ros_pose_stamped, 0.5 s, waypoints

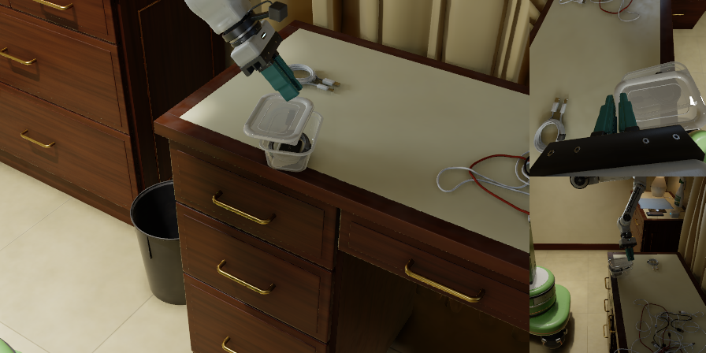R 634 -305 79, 17 -63 -76, -96 -27 0, 10. Camera -319 -884 760, 65 44 -62, 55 -83 -1
pose: {position: {x: 0.6344, y: -0.3049, z: 0.0795}, orientation: {x: 0.749, y: -0.566, z: 0.275, w: 0.210}}
gripper: {position: 0.0104}

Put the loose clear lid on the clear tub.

pose: {position: {x: 0.6272, y: -0.3304, z: 0.0767}, orientation: {x: 0.767, y: -0.540, z: 0.282, w: 0.201}}
gripper: {position: 0.0000}
